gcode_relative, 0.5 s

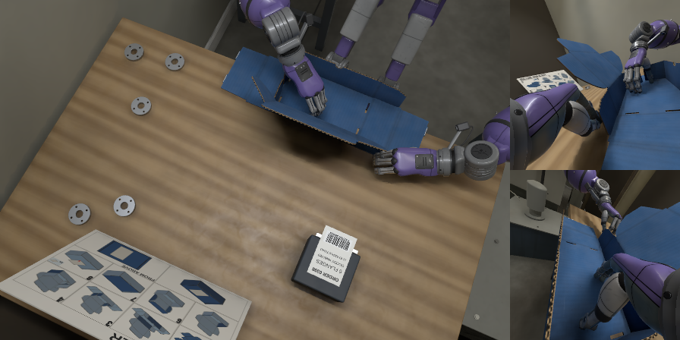R 457 -83 818, -4 5 -100, 43 90 3, 80, tips 15 -1 124, 21 94 125, 4 95 125, -13 94 122. L 535 153 833, 6 -55 -83, -55 68 -48, 0, tips 14 -46 122, 21 -52 126, 5 -49 125, -12 -51 121. Base. Camera 963 47 1792, -25 -15 -96, -49 87 -1

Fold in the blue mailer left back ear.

T1 G91 G1 X-0.2 Y0.5 Z-8.8 A0.0 B0.0 C0.0 S78.3
T1 M100 (thumb) 1.1 2.2 -0.7
T2 G91 G1 X0.0 Y0.0 Z0.0 A0.0 B0.0 C0.0 S0.5
